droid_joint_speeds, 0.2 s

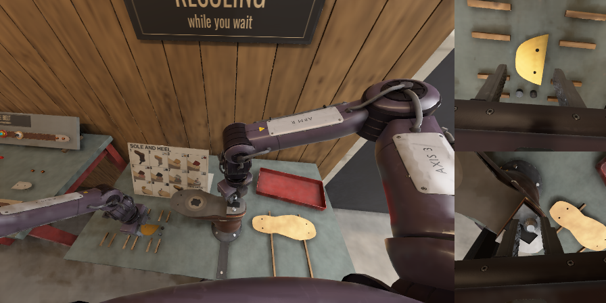R joints 103 22 -110 113 -72 5 148, 389 -50 274, 0 -1 -100, 53 -85 0, 27. L joints 75 63 -121 94 -46 -10 20, 382 360 56, 0 0 -100, 99 -17 0, 62. Torso joints 851. Base. Camera 135 -4 801, 68 -5 -74, -7 -100 0

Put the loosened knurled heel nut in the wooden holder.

[-0.01, 0.00, 0.01, 0.00, -0.01, -0.01, 0.06, 1.00, 0.00, 0.00, 0.00, 0.00, 0.00, 0.00, 0.00, 0.44, 0.000, 0.000, 0.000, 0.00]
